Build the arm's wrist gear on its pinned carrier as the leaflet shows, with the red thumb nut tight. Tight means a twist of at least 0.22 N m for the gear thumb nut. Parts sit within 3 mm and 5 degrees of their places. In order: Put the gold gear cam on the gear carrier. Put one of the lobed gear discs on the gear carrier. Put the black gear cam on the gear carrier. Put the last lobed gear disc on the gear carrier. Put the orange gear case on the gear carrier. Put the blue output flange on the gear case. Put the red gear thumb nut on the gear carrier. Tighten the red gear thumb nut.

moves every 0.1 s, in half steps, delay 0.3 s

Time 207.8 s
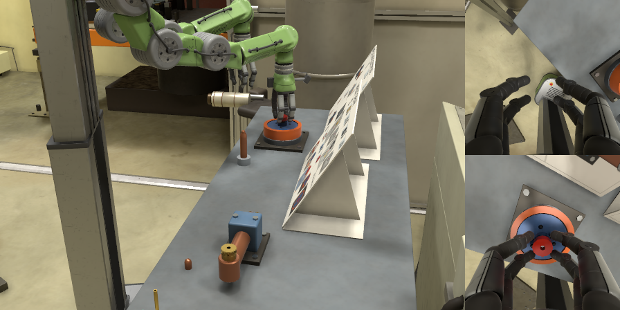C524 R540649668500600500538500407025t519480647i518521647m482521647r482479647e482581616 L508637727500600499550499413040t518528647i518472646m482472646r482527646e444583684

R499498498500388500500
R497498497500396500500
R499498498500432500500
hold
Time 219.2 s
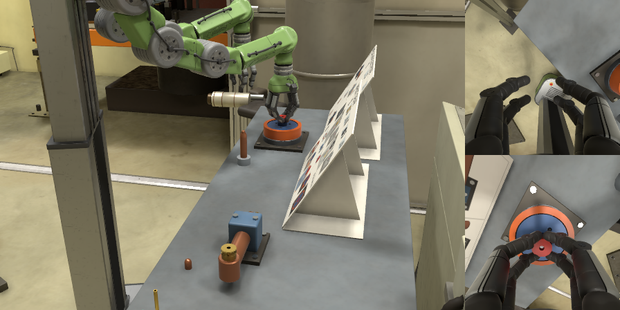C524 R539650668500600500401499485000t520493644i518509645m482512645r482489645e482586616 L507637728500600499550499413040t518528647i518472646m482472646r482527646e444583684

R500496497499614498500
R500496497500614500500
R500496497500614500500
R500496497500612500500
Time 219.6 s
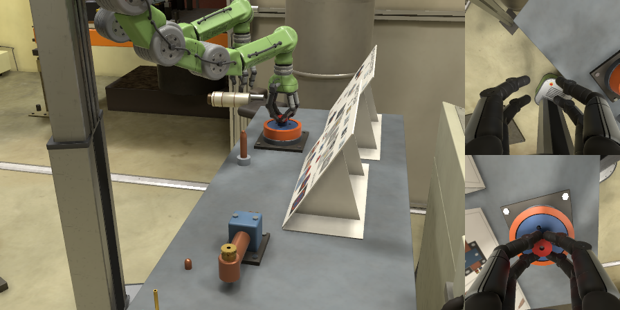C524 R539650668500600500422500563000t520493644i518509645m482512645r482489645e482588616 L507637728500600499550499413040t518528647i518472646m482472646r482527646e444583684

R500496497500614500500
R499496496500614500500
R499496496500614500500
R499496496500612500500
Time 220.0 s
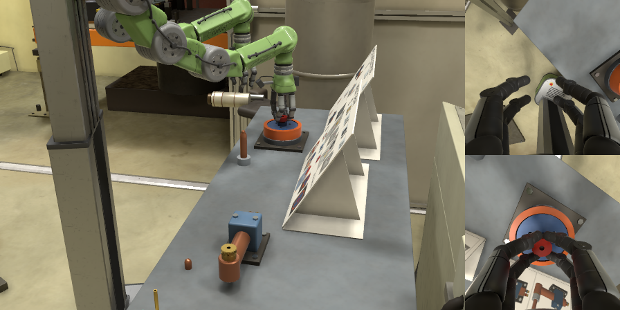C524 R539650668500600500494500600000t520493644i518509645m482512645r482489645e482589616 L508637728500600499550499413040t518528647i518472646m482472646r482527646e444583684

R499496496500612500500
R499496496500614500500
R497496497500606500500
R497496497500568500500
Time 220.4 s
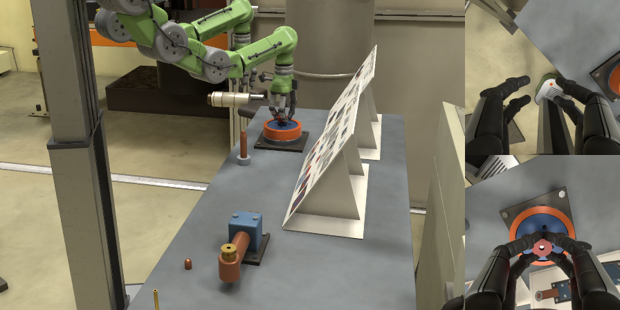C524 R540650668500600500570500572000t520493644i518509645m482512645r482489645e482590616 L508637728500600499550499413040t518528647i518472646m482472646r482527646e444583684

hold
R497496497500504500500
hold
hold
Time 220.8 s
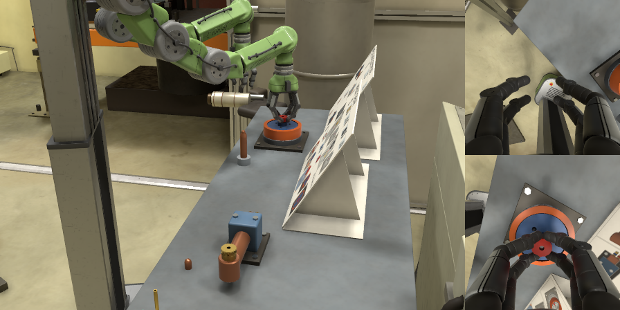C524 R540650668500600500598500519000t520493644i518509645m482512645r482489645e482591616 L508637728500600499550499413040t518528647i518472646m482472646r482527646e444583684

R497496497502498499500t499502499i500492496m500491496r500510496
R497496497502492499500t499493501i500503500m500501500r500499500
R496496495500474500500t499487503i500511502m500508502r500492502
R495498497500452500500t499487503i500512502m500509502r500492502
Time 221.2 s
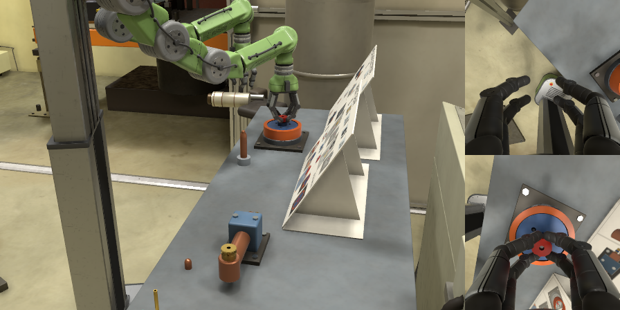C524 R540650668500600500598500519000t520493644i518509645m482512645r482488645e482591616 L508637728500600499550499413040t518528647i518472646m482472646r482527646e444583684

R495498497500424500500t498489502i500510502m500508501r500492501
R497498497500400500500t499496500i500504500m500503500r500496500
R497498497500390500500t500500499i500501500r500499500
R497500497500388500500t500502500
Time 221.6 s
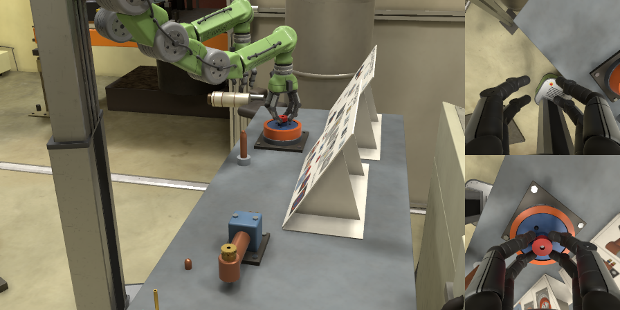C524 R539650668500600500586500551025t519479647i518520647m482520647r482480647e482591616 L507637727500600499550499413040t518528647i518472646m482472646r482527646e444583684

R499498498500386500500r500501500
R499498498498386501500
R497500497498388501500
R499498498500388500500
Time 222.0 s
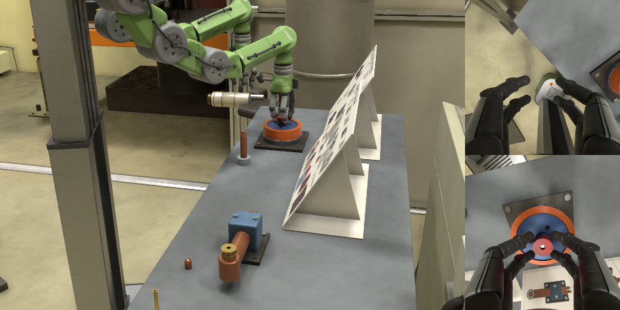C524 R539649668500600500521500598026t518479647i518521647m482521646r482479647e481590616 L508637727500600499550499413040t518528647i518472646m482472646r482527646e444583684

R497498497500388500500
R499496498500386500500
R497498497500386500500
R499498498500386500500
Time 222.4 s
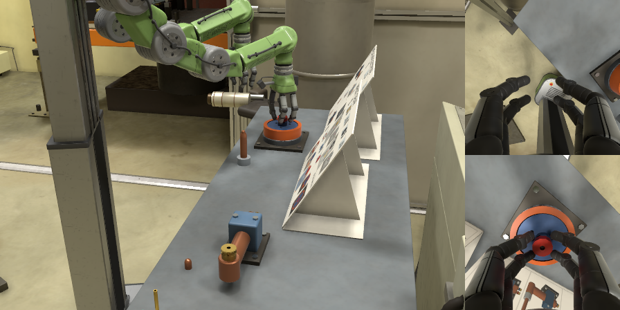C524 R539649668500600500442500582025t518480647i518521647m482521646r482479647e482589616 L508637728500600499550499413040t518528647i518472646m482472646r482527646e444583684

R497500497500386500500
R497498500500388500500
R497498497501388502500
R497498497501386502500
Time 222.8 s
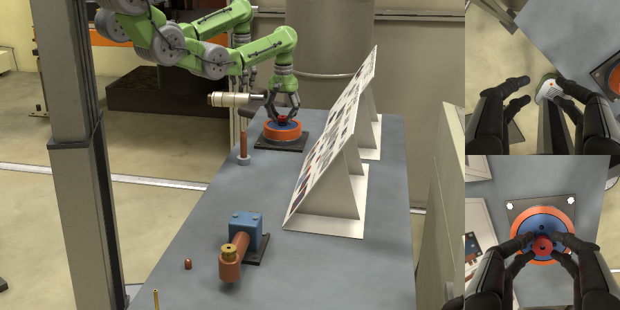C524 R539650668500600500401500512025t518480647i518521647m482521646r482479647e482587616 L507637727500600499550499413040t518528647i518472646m482472646r482527646e444583684

R497498497502386499500
R497498497502388499500
R497498497500388500500
R499498498500386500500
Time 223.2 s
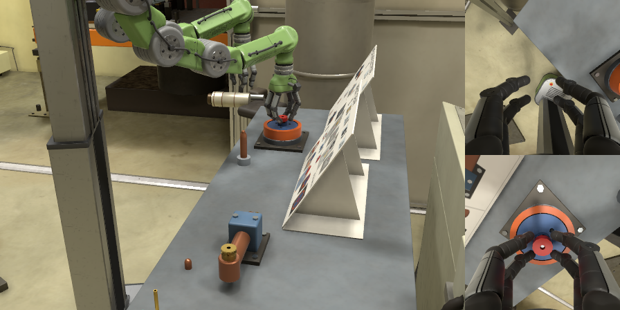C524 R539650668500600500425500434025t518480647i518521647m482521646r482479647e482586616 L508637728500600499550499413040t518528647i518472646m482472646r482527646e444583684

R497498500500386500500
R497498497500388500500
R497498497502388499500
R497498497502388499500
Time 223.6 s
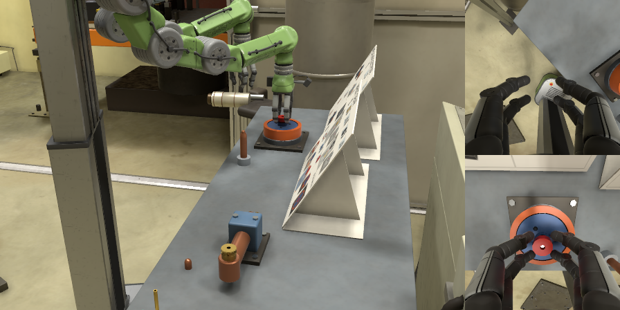C524 R539650668499600500498500400025t518480647i518521647m482521646r482479647e482583616 L507637727500600499550499413040t518528647i518472646m482472646r482527646e444583684

R497498497500386500500
R499498498500386500500
R499498498500386500500
R497498497500394500500
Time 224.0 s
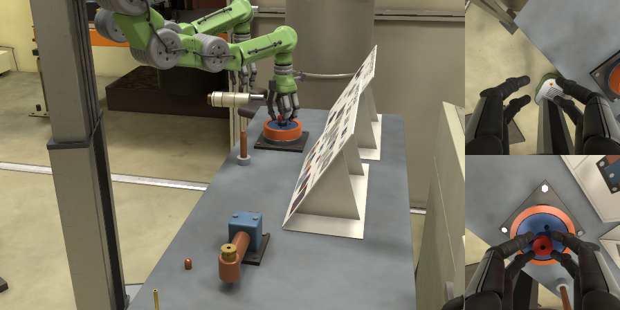C524 R539650668500600500572500431025t518480647i518521647m482521646r482479647e482581616 L507637727500600499550499413040t518528647i518472646m482472646r482527646e444583684

R497498497500434500500
R497500497500476500500
R499498498
hold
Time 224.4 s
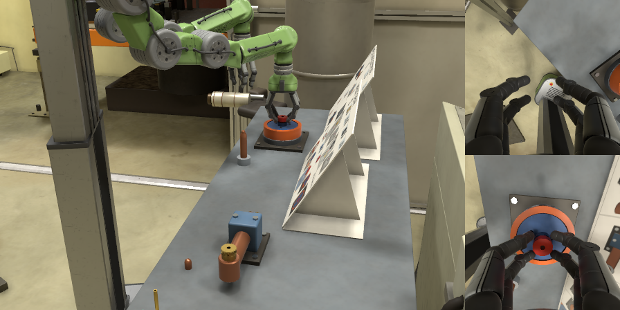C524 R539650668500600500600500494025t518480647i518521647m482521646r482479647e482579616 L508637728500600499550499413040t518528647i518472646m482472646r482527646e444583684

Rt500503500i500497500m500498500r500503500
R497498497500502500500t500506500i500495500m500495500r500505500
R497498497500508500500i500495500r500505500
R497498497500526500500t500505500i500495500m500495500r500506500
R499498498500548500500i500495500m500495500
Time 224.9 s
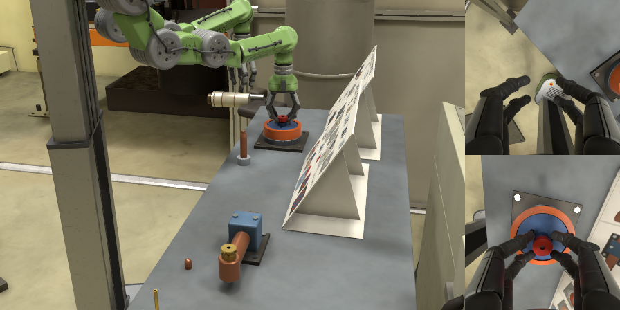C524 R539650668500600500600500495022t518482647i518520647m482520646r482481647e482579616 L508637727500600499550499413040t518528647i518472646m482472646r482527646e444583684

R499498498500576500500t500503499i500497499m500497499r500504499
R497500497500598500500t500507497i500490496m500491496r500510496
R497498497502610499500t500512494i500485493m500484492r500516492
R497498497502614499500t500513494i500485493m500483492r500516492
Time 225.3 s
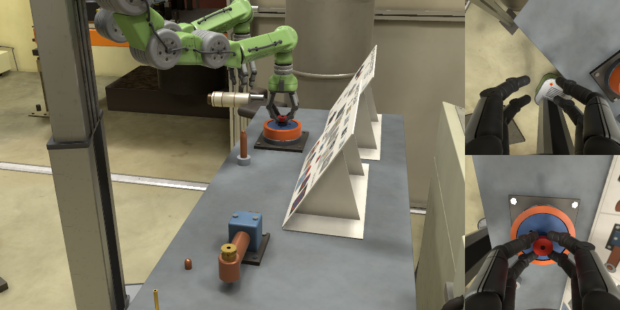C524 R539650668500600499595500470011t518487647i518514647m482515647r482486647e482580617 L507637727500600499550499413040t518528647i518472646m482472646r482527646e444583684

R497496497500614500500i500485493
R497496497500614500500
R497496497500614500500
R497496497500614500500
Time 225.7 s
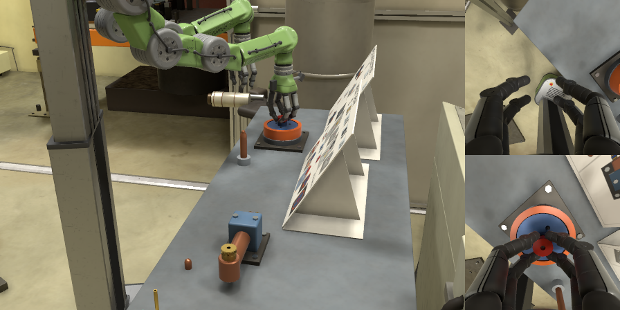C524 R539650668500600500544500410007t519489646i518512645m482513645r482490645e482583616 L508637728500600499550499413040t518528647i518472646m482472646r482527646e444583684

R497496497500612500500
R497496497499612498500
R497496497499614498500
R496496498500614500500
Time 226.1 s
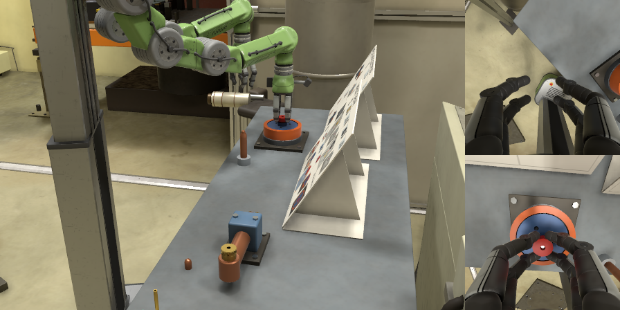C524 R539650668500600500463500407007t519489646i518512645m482512645r482490645e482585616 L508637728500600499550499413040t518528647i518472646m482472646r482527646e444583684

R496496498500614500500
R497496497500614500500
R496496498500612500500
R496496498500612500500
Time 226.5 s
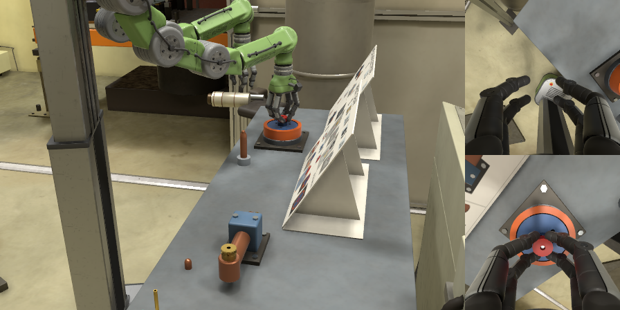C524 R539650668500600500406500465007t519489646i518512645m482512645r482490645e482587616 L508637727500600499550499413040t518528647i518472646m482472646r482527646e444583684

R496496498500612500500
R496496498500614500500
R496496498500614500500
R497496500500614500500
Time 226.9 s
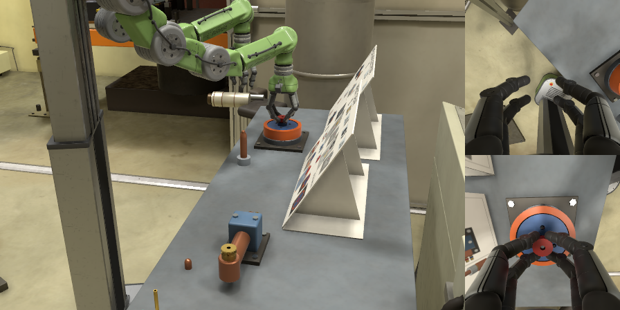C524 R539650668500600500411500545007t519489646i518512645m482512645r482489645e482589616 L508637727500600499550499413040t518528647i518472646m482472646r482527646e444583684

R497496500500614500500
R497496500502612499500
R497496500502612499500
R497496500500614500500
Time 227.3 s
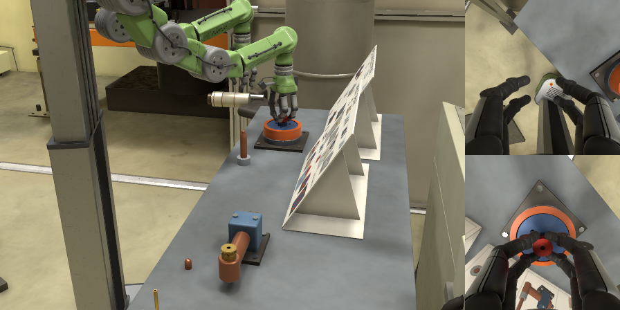C524 R539650668500600499474501597007t519489646i518511645m482512645r482489645e482590616 L508637727500600499550499413040t518528647i518472646m482472646r482527646e444583684

R497496500500614500500
R499496498500614500500
R499496498502612499500
R499496498502604499500
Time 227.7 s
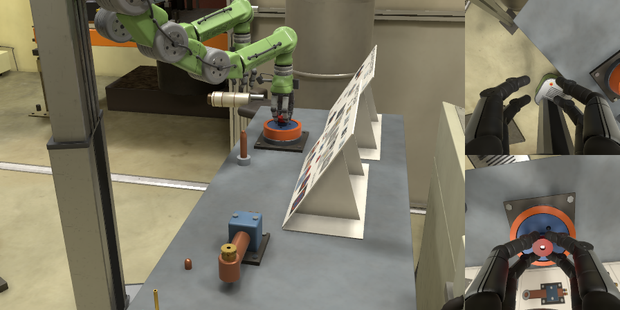C524 R539650668500600499554501584007t519489646i518511645m482512645r482489645e482591616 L508637727500600499550499413040t518528647i518472646m482472646r482527646e444583684

R499496498500566500500
R499496498500526500500
hold
hold
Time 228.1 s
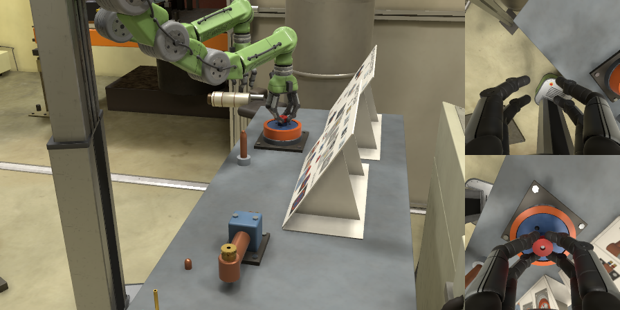C524 R539650668500600500597500523006t519489646i518511645m482512645r482490645e482591616 L507637728500600499550499413040t518528647i518472646m482472646r482527646e444583684

R499496498500498500500t499509496i501489496m501488496r501511496
R499496498500492500500t500503499i500496499m500496499r500504499
R499496498502474499500t500499500i500501500m500501500r500499500
R499496498502452499500t500499500
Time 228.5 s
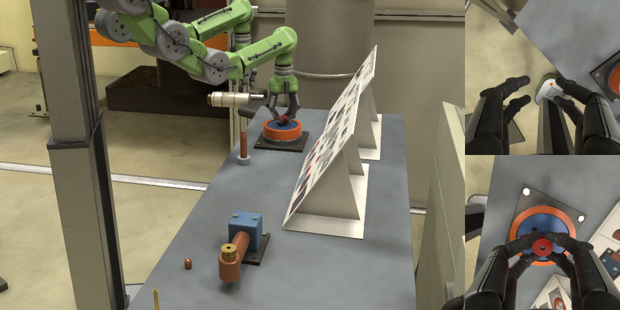C524 R539650668500600500598501519007t519489646i518511645m482512645r482489645e482591616 L508637727500600499550499413040t518528647i518472646m482472646r482527646e444583684

R496498498500420500500t500498499i500501499m500502499r500499499
R496498498500392500500t500498500i500502500m500503500r500500499
R497498497500380500500t500494500i500505500m500506500r500497499
R497500497500380500500i500506500m500508501r500496499
